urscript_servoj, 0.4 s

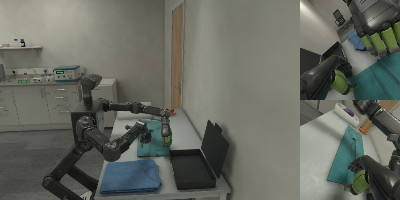R joints 79 53 -78 115 96 -59 -16, 414 -104 104, 0 2 -100, 25 97 2, 44, tips 15 17 124, 21 76 125, 4 76 125, -12 77 122, -27 79 109. L joints 84 2 -80 46 108 -68 -53, 568 -87 91, 0 -3 -100, 1 100 -3, 44, tips 15 -17 125, 21 -76 126, 4 -76 126, -12 -77 122, -28 -79 109. Torso joints 347. Base. Camera 426 -1432 852, 3 95 -30, 100 -4 -2
servoj([1.3862, 0.9194, -1.3675, 2.0132, 1.6703, -1.0259, -0.2818]) # right
rq_move(138) # right
set_thumb([0.015, 0.017, 0.124]) # right
set_index([0.021, 0.076, 0.125]) # right
set_middle([0.004, 0.076, 0.125]) # right
set_ring([-0.012, 0.077, 0.122]) # right
set_little([-0.027, 0.079, 0.109]) # right
servoj([1.4617, 0.0337, -1.3912, 0.8038, 1.8915, -1.1805, -0.9222]) # left
rq_move(137) # left
set_thumb([0.015, -0.017, 0.125]) # left
set_index([0.021, -0.076, 0.126]) # left
set_middle([0.004, -0.076, 0.126]) # left
set_ring([-0.012, -0.077, 0.122]) # left
set_little([-0.028, -0.079, 0.109]) # left
set_torso([0.347])
set_base([0.000, 0.000, 0.0000])

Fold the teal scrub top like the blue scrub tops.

servoj([1.2815, 0.8678, -1.3957, 1.9113, 1.7363, -1.0096, -0.6006]) # right
set_middle([0.004, 0.077, 0.125]) # right
servoj([1.3912, -0.0153, -1.3915, 0.7267, 1.8625, -1.1381, -0.9839]) # left
set_thumb([0.015, -0.017, 0.124]) # left
set_middle([0.004, -0.077, 0.126]) # left
set_base([0.000, 0.000, -0.0002])
